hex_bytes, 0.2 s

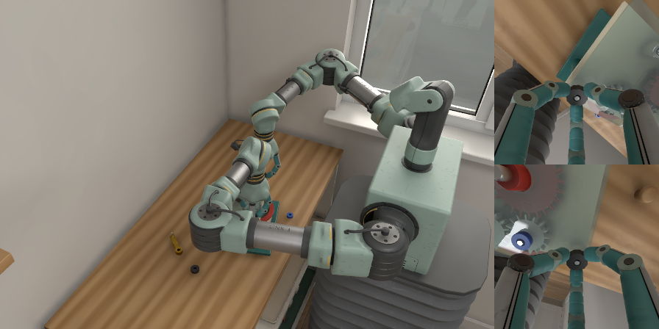R 52 1005 1145, 1 100 -1, 52 0 86, 21, tips 0 -18 146, 17 9 146, -16 9 146. L 19 1004 958, 0 100 0, -81 0 58, 21, tips 0 19 146, 16 -8 146, -16 -10 146. Base. Camera 2039, 0 64 77, 100 0 0

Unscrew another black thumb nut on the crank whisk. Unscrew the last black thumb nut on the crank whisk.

80080080080280A24BF538008008008008008008008008008078087F480080A24BF4C800800800800800800800800800800800800
